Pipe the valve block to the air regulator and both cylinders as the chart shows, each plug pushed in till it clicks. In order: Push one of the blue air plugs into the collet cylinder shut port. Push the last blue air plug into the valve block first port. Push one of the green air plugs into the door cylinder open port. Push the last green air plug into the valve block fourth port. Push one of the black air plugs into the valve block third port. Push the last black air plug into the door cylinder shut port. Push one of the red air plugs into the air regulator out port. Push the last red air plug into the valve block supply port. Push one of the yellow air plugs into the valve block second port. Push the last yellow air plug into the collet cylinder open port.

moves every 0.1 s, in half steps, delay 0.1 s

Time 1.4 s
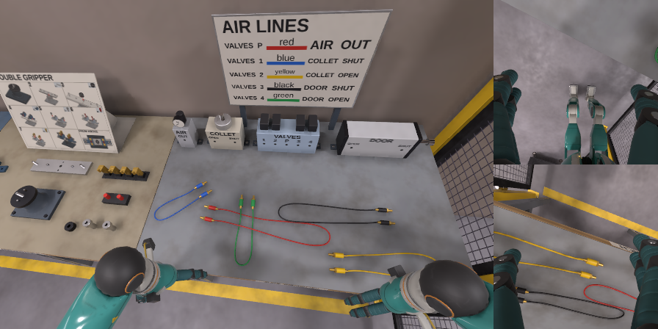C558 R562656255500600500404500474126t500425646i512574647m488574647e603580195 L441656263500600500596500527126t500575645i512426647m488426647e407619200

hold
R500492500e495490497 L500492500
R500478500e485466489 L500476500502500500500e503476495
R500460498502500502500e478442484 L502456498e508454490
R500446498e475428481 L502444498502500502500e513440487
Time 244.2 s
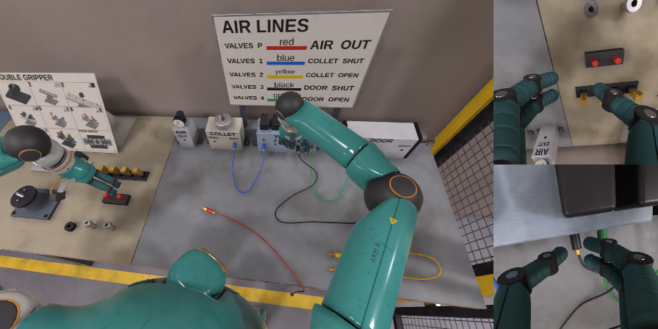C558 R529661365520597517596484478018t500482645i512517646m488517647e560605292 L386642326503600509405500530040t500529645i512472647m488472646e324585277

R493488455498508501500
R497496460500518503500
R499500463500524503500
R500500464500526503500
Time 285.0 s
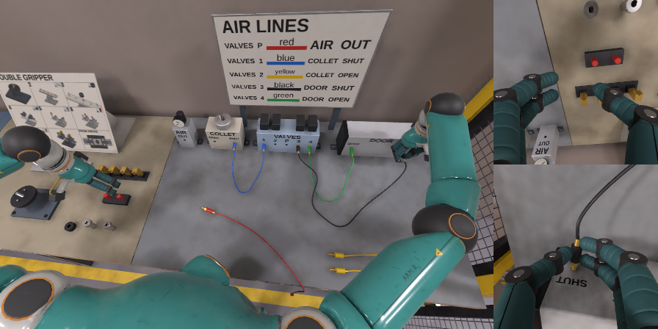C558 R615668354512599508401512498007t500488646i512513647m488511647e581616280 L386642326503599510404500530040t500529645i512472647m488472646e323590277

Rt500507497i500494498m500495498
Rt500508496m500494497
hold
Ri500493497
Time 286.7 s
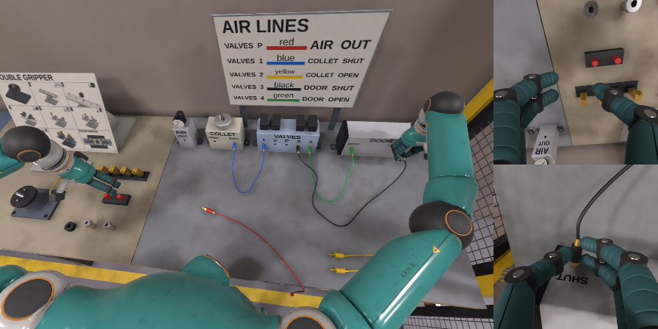C558 R615667355512599508401512498008t500488645i512514647m488512647e580616281 L385642326503599510404500530040t500529645i512472647m488472646e323590277

Rt500495500i500504500m500505500
Rt500495500i500504500m500505500
Ri500502500
hold
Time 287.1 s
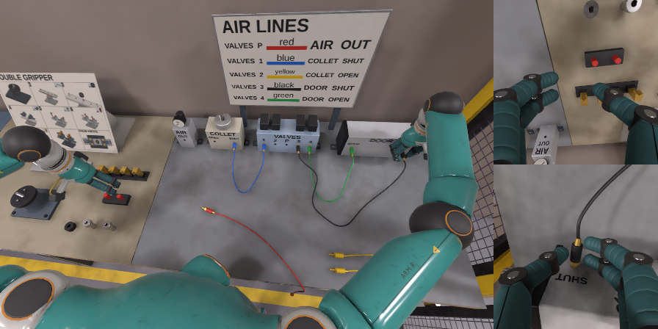C558 R615668355512599508401512498018t500483645i512518647m488517647e580616281 L386642326503599510404500530040t500529645i512472647m488472646e323590277

Rt500499500
hold
R500502500503504498500
R499502498506506498500
R499504498507508500500
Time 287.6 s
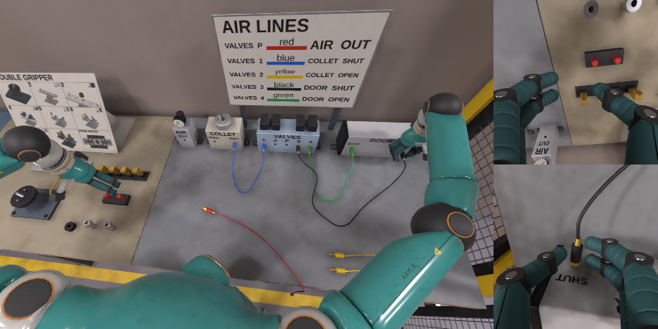C558 R615668355513599510401513500020t500481645i512518647m488518647e581616279 L386642326503599510404500530040t500529645i512472647m488472646e323590277

R500504500507510500500
R500506500507510500500
R500504500506508501500
hold
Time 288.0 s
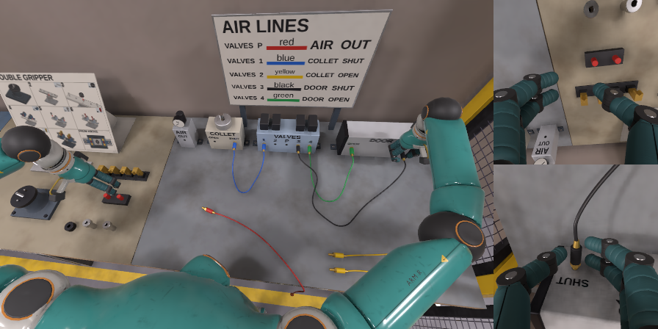C558 R615669355514598514401513508020t500481645i512518647m488518647e583617276 L386642326503599510404500530040t500529645i512472647m488472646e323590277

hold
Rt500504500i500495500m500495500
Rt500505500i500494500m500494500
Ri500494500
Rt500505500i500494499m500494499
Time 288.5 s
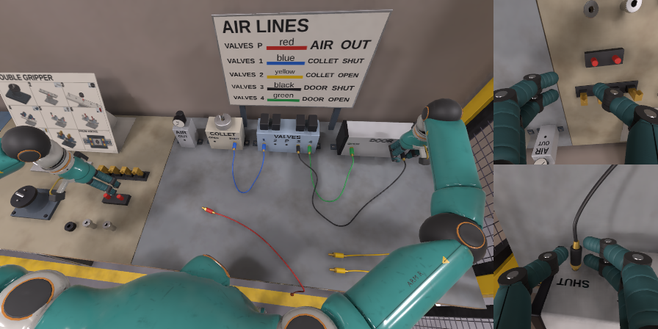C558 R615669355514598514401513508015t500484645i512515647m488515647e583617276 L386642326503599510404500530040t500529645i512472647m488472646e323590277

Rt500502500i500493499m500494499
Rt500505498i500495498m500496498
Rt500514493i500489495m500489495
R500500500502502499500t500524487i500482491m500483492
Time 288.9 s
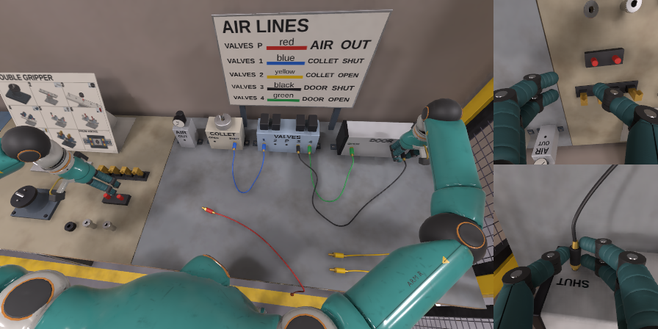C558 R614669355514598514401513508009t500486646i512512647m488512647e583617276 L385642326503599510404500530040t500529645i512472647m488472646e323590277

Rt500525486i500481491m500481491
R500498500500500500500i500481491m500481491
Rm500480491
hold
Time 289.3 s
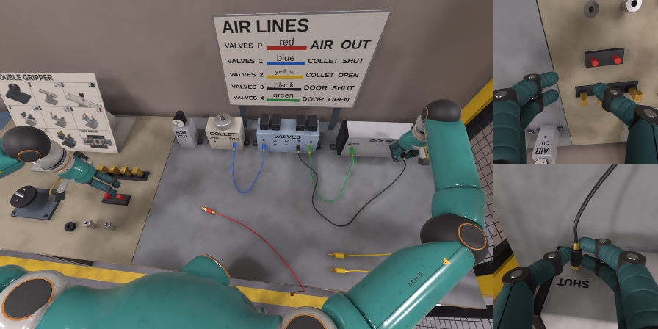C558 R614669355514598514401513509006t500488644i512511646m488511646e583617276 L386642326503599510404500530040t500529645i512472647m488472646e323590277

hold
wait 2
R503498500
hold
hold
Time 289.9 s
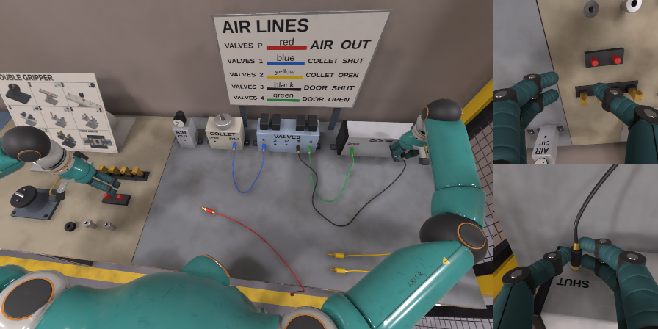C558 R615669355514598514401513508006t500488644i512511646m488512646e583617276 L385642326503599510404500530040t500529645i512472647m488472646e323590277

hold
R501498502
R501500504
R502500506
R502498509
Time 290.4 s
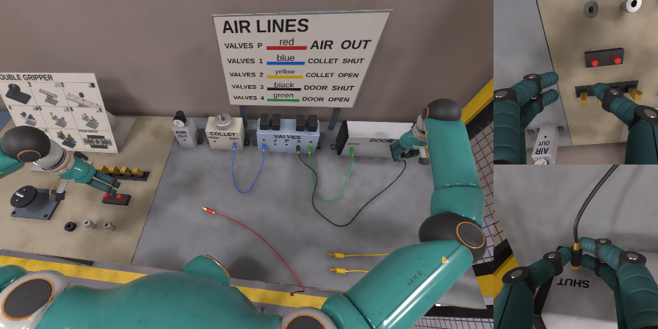C558 R615669355514598514401513508006t500488644i512511646m488512646e583617276 L386642326503599510404500530040t500529645i512472647m488472646e323590277

R503498510
R501498512
R503498513
R501498514
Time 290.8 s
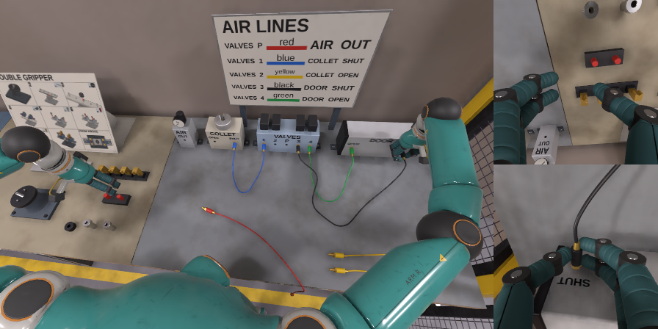C558 R615669355514598513401513508006t500488644i512511646m488512647e582617277 L385642326503599510405500530040t500529645i512472647m488472646e323590277

R502498516
R502498516
Rt500522489m500479490
R501498512
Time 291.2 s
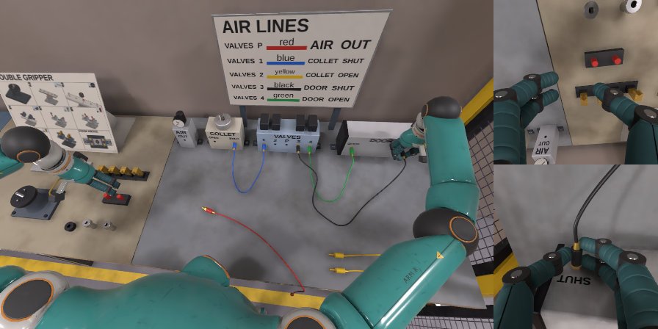C558 R615669357514598513401513508006t500488644i512511646m488512647e581617279 L385642326503599510404500530040t500529645i512472647m488472646e323590277

hold
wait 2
R499498506
R501498502
R499498498
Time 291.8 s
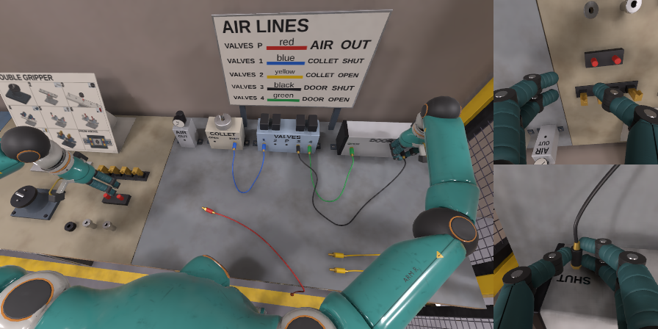C558 R615669357514598514401513508006t500488644i512511646m488512647e581617279 L385642326503599510404500530040t500529645i512472647m488472646e323590277

R499498496
R499498496
hold
hold
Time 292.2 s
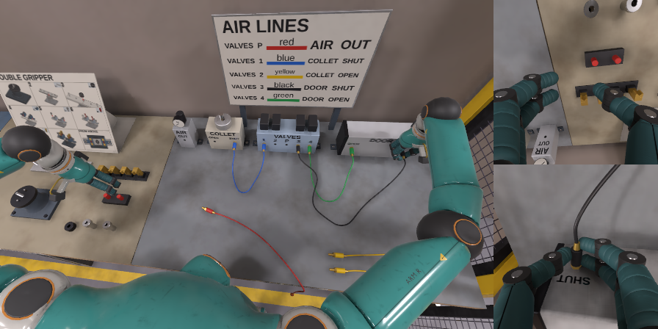C558 R615669356514598515401513508006t500488644i512511646m488512647e582617277 L386642326503599510404500530040t500529645i512472647m488472646e323590277

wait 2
E508500
E532500
E565500
E594500
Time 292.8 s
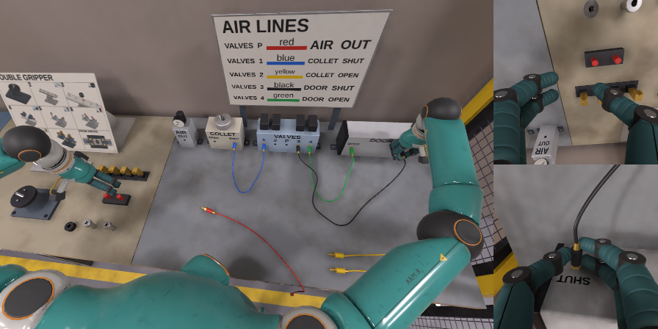C558 R615669356514598515401513508006t500488644i512511646m488512647e582617277 L386642326503599510404499530040t500529645i512472647m488472646e323590277

E608500
Rt500522488m500478489 E602500
E577500
hold
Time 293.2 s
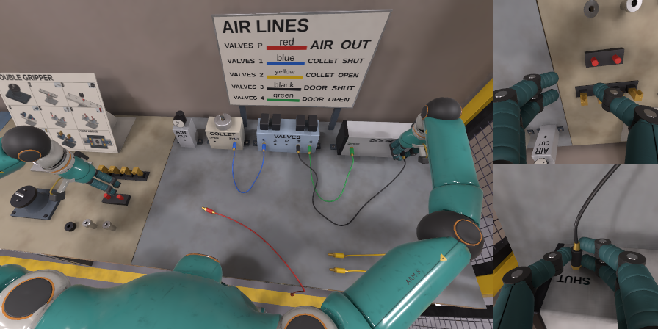C558 R615669356514598515401513508006t500488644i512511646m488512647e582617277 L386642326503599510404499530040t500529645i512472647m488472646e323590277

hold
hold
hold
hold
hold
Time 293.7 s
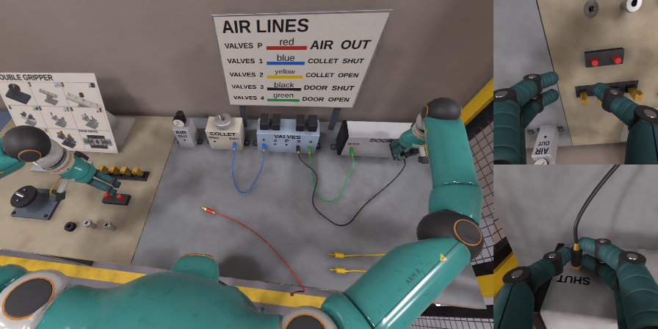C558 R615669356514598515401513508006t500488644i512511646m488512647e582617277 L386642326503599510404500530040t500529645i512472647m488472646e323590277

hold
E494504
E471518
E439539
E407559
E388571
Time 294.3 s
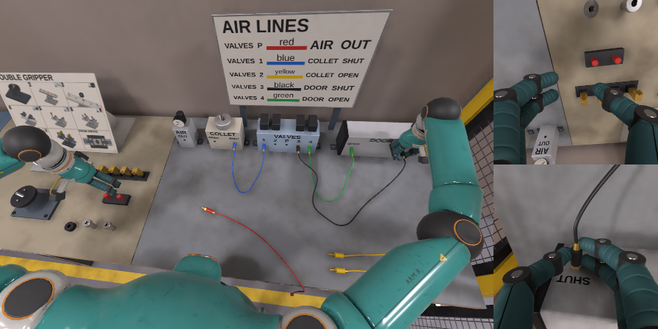C558 R615669356514598515401513508006t500488644i512511646m488512647e582617277 L386642326503599510404500530040t500529645i512472647m488472646e323590277

E386572
E403561
E436541
hold
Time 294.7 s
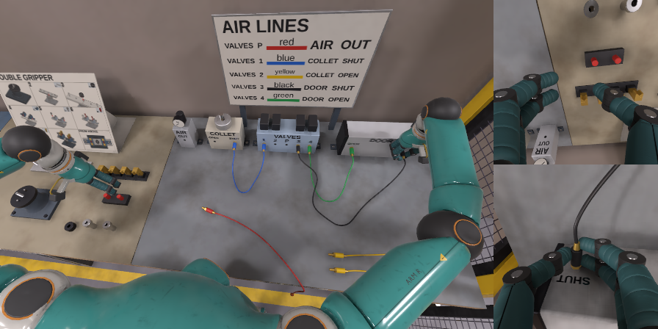C558 R615669356514598515401513508006t500488644i512511646m488512647e582617277 L386642326503599510404500530040t500529645i512472647m488472646e323590277

hold
hold
hold
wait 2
E500499
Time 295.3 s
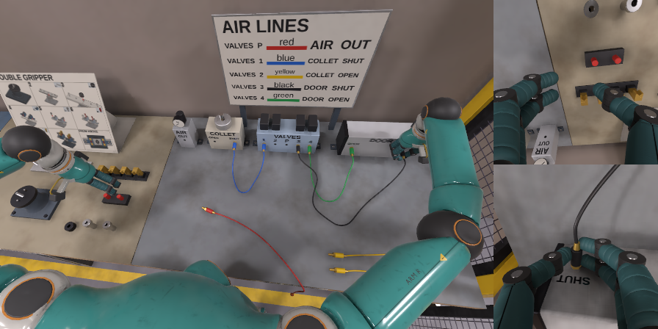C558 R615669356514598515401513508006t500488644i512511646m488512647e582617277 L386642326503599510404500530040t500529645i512472647m488472646e323590277

E507486
E522460
E537432
E545417
E540425
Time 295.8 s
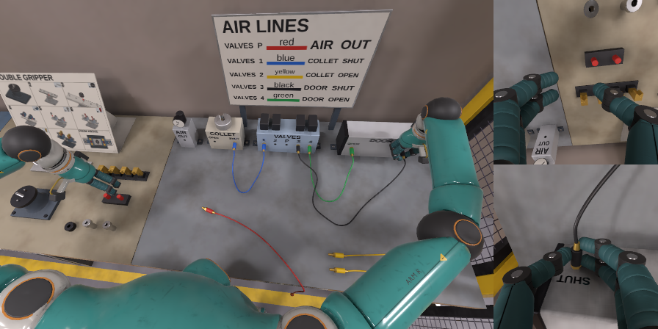C558 R615669356514598515401513508006t500488644i512511646m488512647e582617277 L386642326503599510404500530040t500529645i512472647m488472646e323590277

E526451
hold
hold
hold
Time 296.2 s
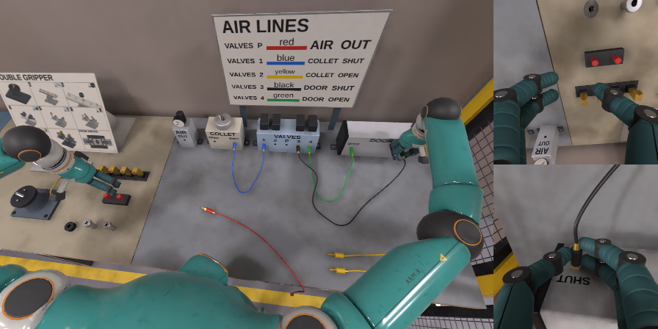C558 R615669356514598515401513508006t500488644i512511646m488512647e582617277 L386642326503599510404500530040t500529645i512472647m488472646e323590277

hold
hold
hold
R499500498500500500500
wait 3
R500500500
hold
hold
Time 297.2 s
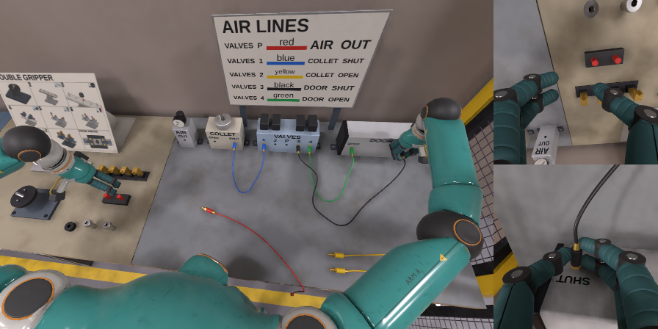C558 R615669356514598515401513508006t500488644i512511646m488512646e582617277 L386642326503599510404500530040t500529645i512472647m488472646e323590277

hold
Rt500520490i500483492m500480489
Rt500509496i500492497m500490496
Rt500499500i500501500m500501500
Rt500498500i500502500m500502500
Rt500498500i500503500m500503500
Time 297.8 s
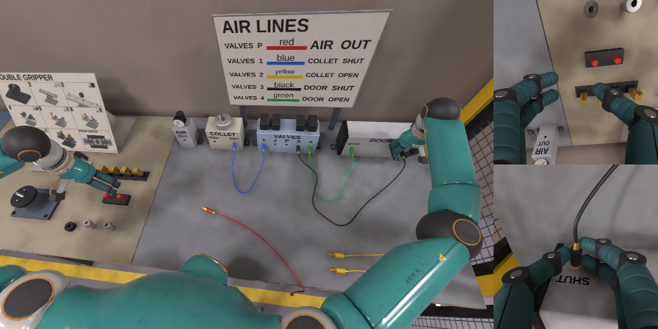C558 R615669356514598515401513508010t500486645i512512647m488513647e582617277 L386642326503599510404500530040t500529645i512472647m488472646e323590277

Rt500497500i500503500m500503500
Rt500495500i500506500m500505500
Rm500504500
hold
Rt500499501i500501500
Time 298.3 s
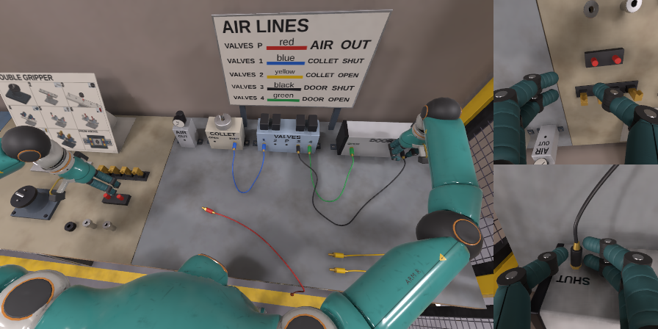C558 R615669356514598515401513508019t500482645i512517647m488517647e582617277 L386642326503599510404500530040t500529645i512472647m488472646e323590277

hold
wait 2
R499488498
R499476498
R498470497
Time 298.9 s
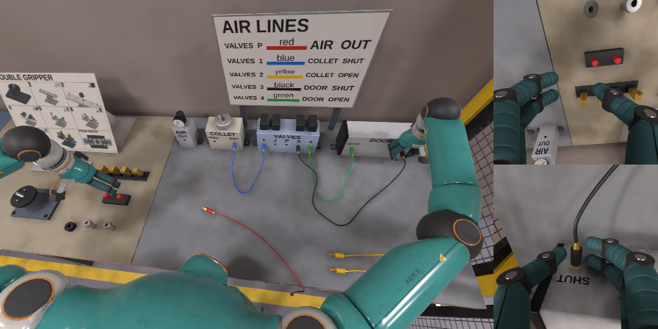C558 R615668356514598514401513508021t500481646i512518647m488519647e582617277 L386642326503599510404500530040t500529645i512472647m488472646e323590277

R495470491
R492472474
R491476457
R488478451
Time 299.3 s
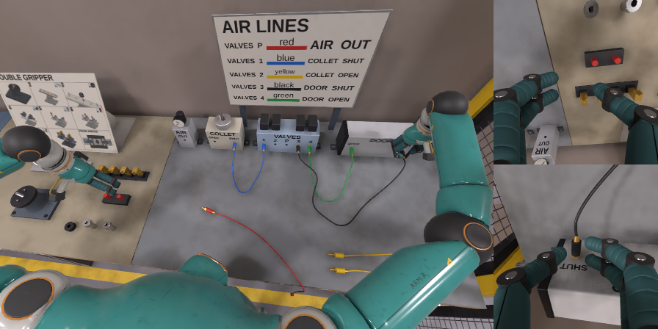C558 R613662352515598515401513508021t500481646i512518647m488519647e586613270 L385642326503599510404500530040t500529645i512472647m488472646e323590277

R479482455t500499500i500501500
R462486462
R445486469498496501500
R430488473497488502500
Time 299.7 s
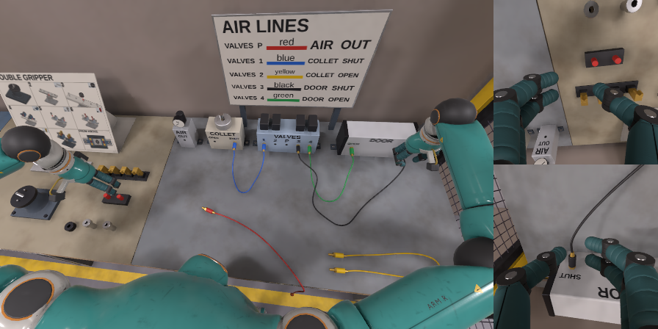C558 R607658343515598515401514508022t500480646i512519647m488519647e590609260 L386642326503599510404500530040t500529645i512472647m488472646e323590277

R419490479497482502500
R410490484498480504500
R407492486498480504500
R406494484497480502500
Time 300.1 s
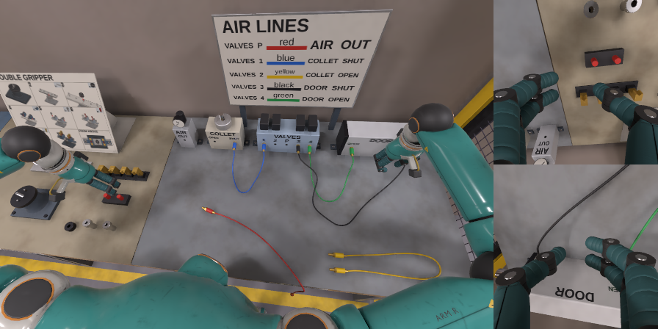C558 R591656339512598515401513497022t500480646i512519647m488519647e591607257 L386642326503599510404500530040t500529645i512472647m488472646e323590277

R410496484497480502500
R415498484498480504500
R421500483498480504500
R424502484497480502500
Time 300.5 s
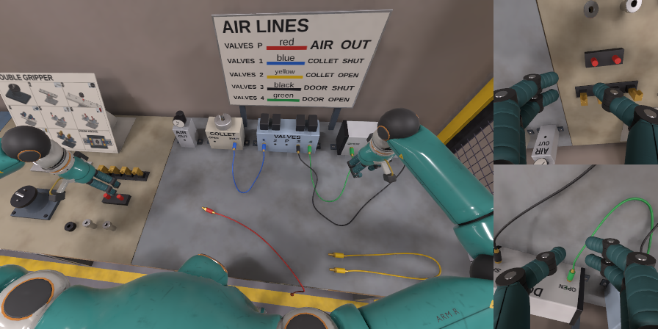C558 R572655336509599515402511482022t500480646i512519647m488519647e591607257 L385642326503599510404499530040t500529645i512472647m488472646e323590277

R424502484497480502500
R420502485497478502500
R422502484497480502500
R420504485497480502500
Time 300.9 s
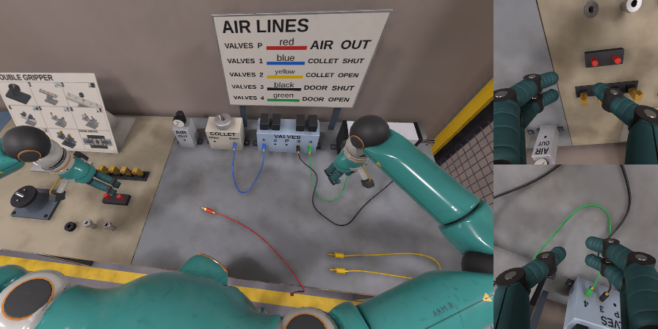C558 R555655332506599514406510467022t500480646i512519647m488519647e590609261 L386642326503599510404499530040t500529645i512472647m488472646e323590277

R421504487498480504500
R422504489498480504500e484510537
R422504489497480502500e482508540
R422504489497480502500
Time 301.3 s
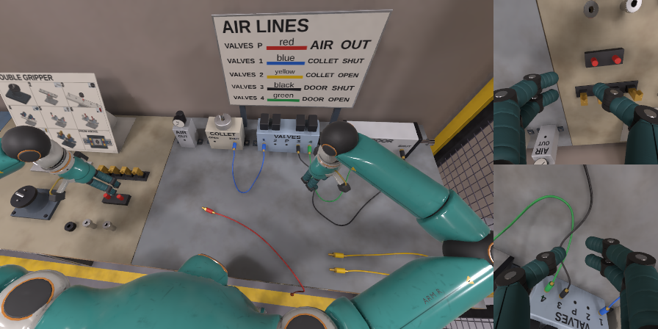C558 R538656329502599512412508453022t500480646i512519647m488519647e587612269 L386642326502599510404499530040t500529645i512472647m488472646e323590277

R420504488497480502500
R421504490498480501500
R421506490498478501500
R422506489497480502500
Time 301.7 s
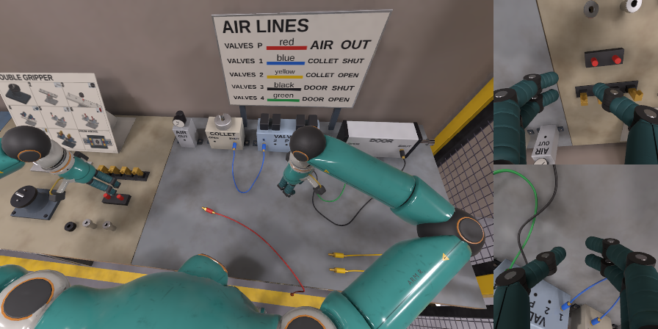C558 R520657327500599511420506440022t500480646i512519647m488519647e581615280 L386642326502599510404499530040t500529645i512472647m488472646e323590277

R421506487497480502500
R421508487497480502500
R421508490498480504500
R422508492498480504500e452492546
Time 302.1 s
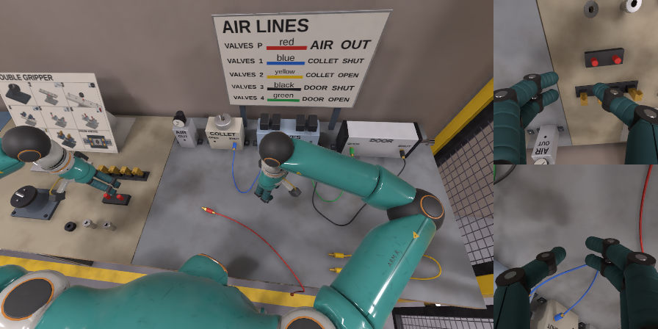C558 R501658324497600508432504427022t500480646i512519647m488519647e568619294 L386642326502599510404499530040t500529645i512472647m488472646e323590277

R423508491498480501500e450482542
R425510490498480501500e447496540
R426514491498480504500
R426522491497480502500
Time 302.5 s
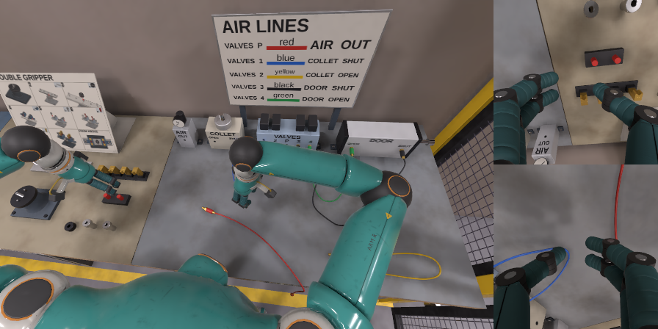C558 R484661322495600506444502417022t500480646i512519647m488519647e557618303 L385642326503599510404499530040t500529645i512472647m488472646e323590277

R426522491498480501500
R429524492499480503500
R436524493498482504500
R443524493498486501500
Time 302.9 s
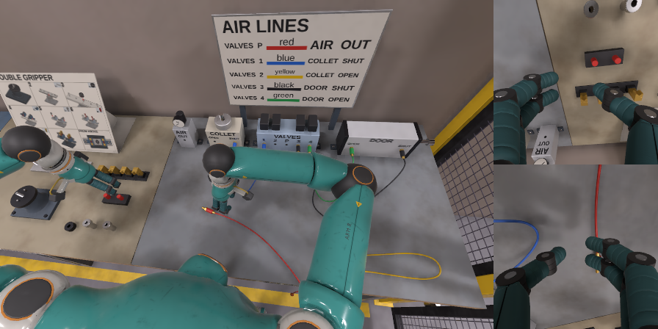C558 R468666320493600503457499410022t500480646i512519647m488519647e544622309 L385642326502599510404499530040t500529645i512472647m488472646e323590277

R449524495500492500500
R456520495501496502500
R464516497
R473512497
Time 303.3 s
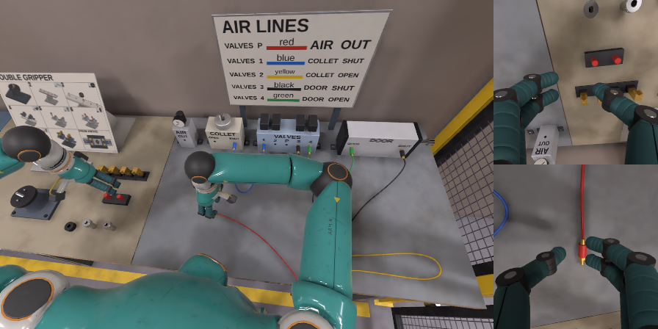C558 R458670319492600502462499408022t500480646i512519647m488519647e535624312 L385642326503599510404499530040t500529645i512472647m488472646e323590277

R480510497500500500500
R490504499
hold
R500500500
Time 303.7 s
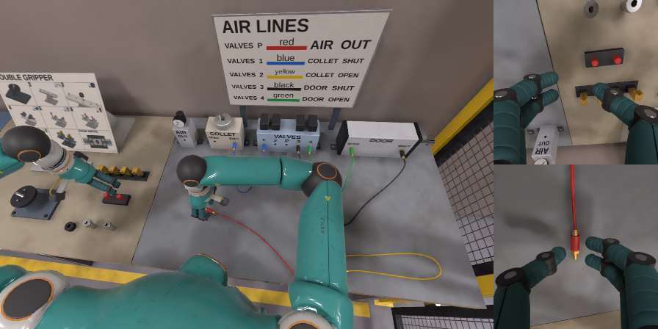C558 R454672319492600502462499408022t500480646i512519647m488519647e532625313 L385642326503599510404500530040t500529645i512472647m488472646e323590277

hold
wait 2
R500504500
R502508499
R502512499499500498500
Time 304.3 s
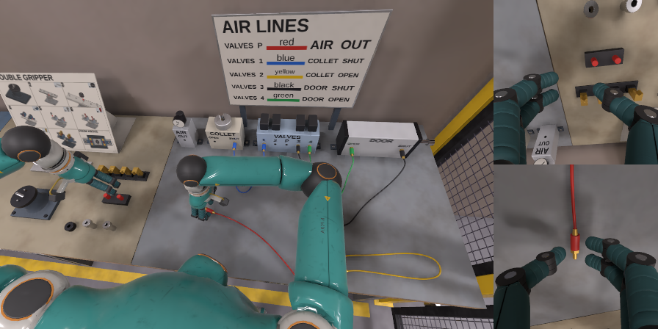C558 R454673319492600502462499408022t500480646i512519647m488519647e533626313 L386642326503599510404500530040t500529645i512472647m488472646e323590277

R501514502
R501514502
R500514500
R500514500
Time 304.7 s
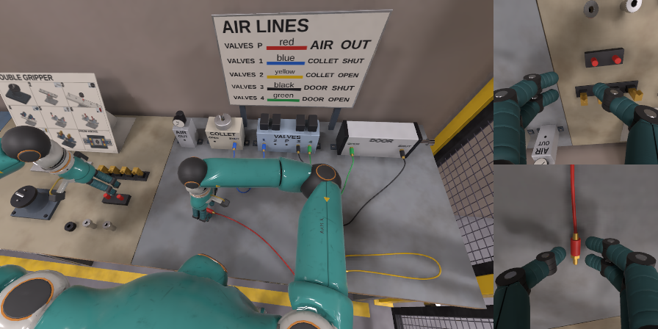C558 R455675319493600501462499408022t500480646i512519647m488519647e532627312 L385642326503599510404500530040t500529645i512472647m488472646e323590277

R500516500
R500514500
R500510500
hold
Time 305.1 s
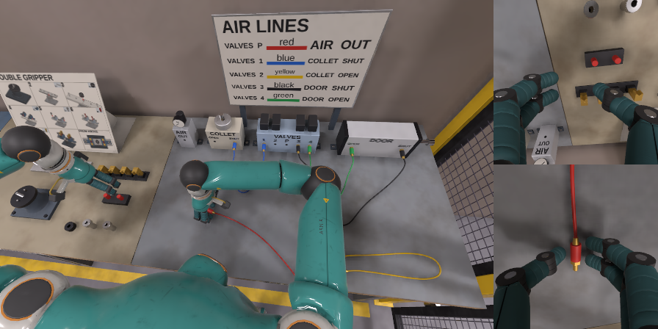C558 R455679319493600501462499408022t500480646i512519647m488519647e533629312 L386642326503599510404500530040t500529645i512472647m488472646e323590277

hold
Rt500506500i500495500m500495500
hold
Rm500495500
Rt500506500i500494500m500495500
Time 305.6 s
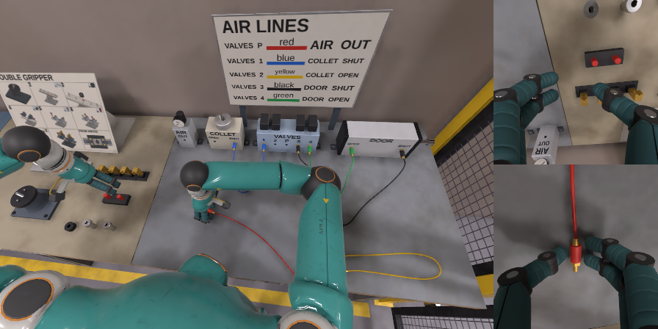C558 R455679319493600501462499408015t500484646i512517647m488515647e533629312 L386642326503599510404500530040t500529645i512472647m488472646e323590277

Rt500506500m500495500
Rt500506500i500494500m500495500
Rt500500499i500493499m500500499
Ri500492499m500500499
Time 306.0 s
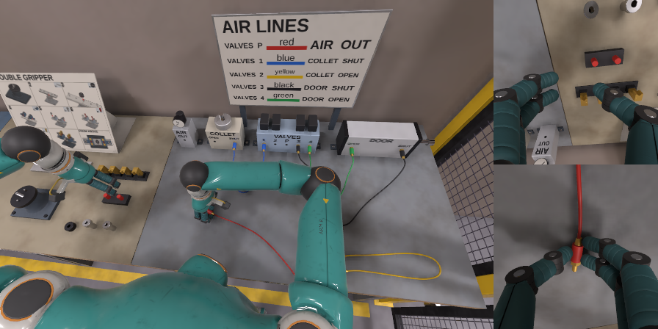C558 R454678319493600501462498408009t500488646i512516648m488513647e533629312 L386642326503599510404500530040t500529645i512472647m488472646e323590277

Rt500505498i500495498m500495498
Rt500510497i500495498m500493498
Rt500512496i500494497m500492498
R501504502t500510496i500493497
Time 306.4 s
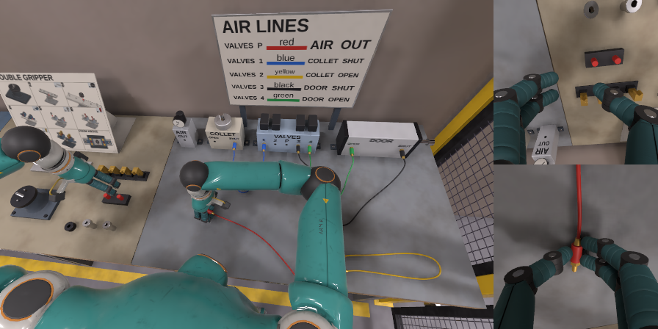C558 R454678319493600501462498408008t500488646i512514647m488512647e532629312 L386642326503599510404500530040t500529645i512472647m488472646e323590277

Rm500492497
Rt500508497
Rm500491497
hold
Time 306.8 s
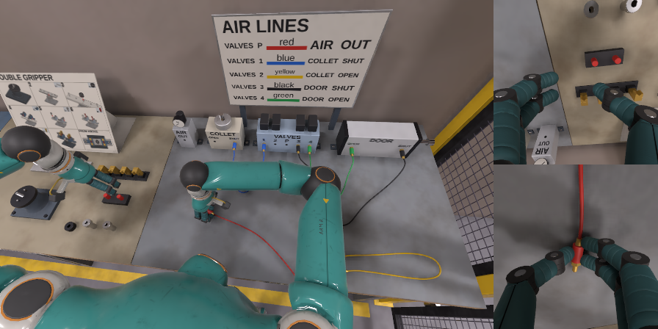C558 R455679319493600501462499407006t500490645i512514647m488512647e533629312 L386642326503599510404500530040t500529645i512472647m488472646e323590277

hold
hold
R498498504
R494494506
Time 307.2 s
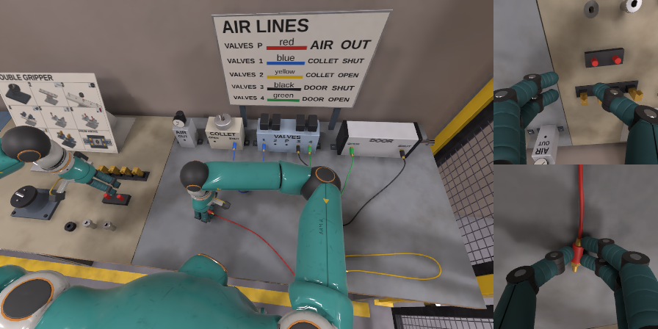C558 R455679319493600501462499407006t500490646i512514647m488512647e533629312 L386642326503599510404500530040t500529645i512472647m488472646e323590277

R492490507
R493488504t500506498i500495499m500494498
R493488504
R493488504i500496499
